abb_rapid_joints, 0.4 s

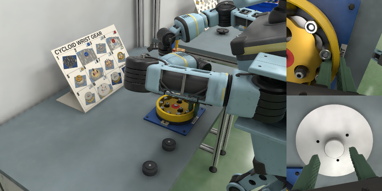R joints 114 29 -108 84 -85 74 -140, 549 -164 61, -1 0 -100, 24 -97 0, 54. L joints 111 14 -108 122 -100 74 19, 309 19 42, 0 0 -100, -100 0 0, 10. Torso joints 455. Base. Camera 12 855 688, 46 -70 -54, -84 -54 0
T_ROB_R: MoveAbsJ [114.1,28.7,-108.0,84.2,-84.9,74.2,-139.5], vmax, fine, tool0;
T_ROB_R: g_MoveTo 53.9;
T_ROB_L: MoveAbsJ [111.4,14.4,-108.3,122.4,-99.5,74.3,19.2], vmax, fine, tool0;
T_ROB_L: g_MoveTo 10.5;
Set_torso [454.7];
Set_base [0.0,0.0,0.0];

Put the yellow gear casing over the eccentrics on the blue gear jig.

T_ROB_L: MoveAbsJ [111.3,14.4,-108.3,122.2,-99.6,74.3,19.1], vmax, fine, tool0;
T_ROB_L: g_MoveTo 25.5;
Set_base [-0.1,-0.1,0.0];
